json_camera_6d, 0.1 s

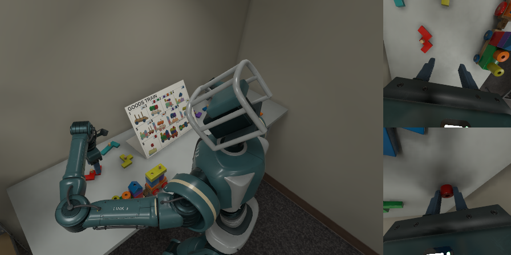R 166 -235 1677, 10 28 96, -95 -26 18, 29. L -411 163 938, -8 74 66, 71 51 -49, 58. Base. Camera 938, 8 -75 -66
{"right": {"position": [0.166, -0.235, 1.677], "rotation": [-0.296, 0.926, -0.237, -0.950, -0.258, 0.179], "gripper": 0.029}, "left": {"position": [-0.411, 0.163, 0.938], "rotation": [0.703, -0.428, 0.567, 0.706, 0.512, -0.489], "gripper": 0.058}, "base": [0.000, 0.000, 0.000]}

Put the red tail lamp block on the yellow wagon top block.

{"right": {"position": [0.166, -0.236, 1.676], "rotation": [-0.295, 0.926, -0.237, -0.950, -0.257, 0.178], "gripper": 0.020}, "left": {"position": [-0.411, 0.163, 0.939], "rotation": [0.703, -0.429, 0.567, 0.707, 0.512, -0.488], "gripper": 0.058}, "base": [0.000, 0.000, 0.000]}
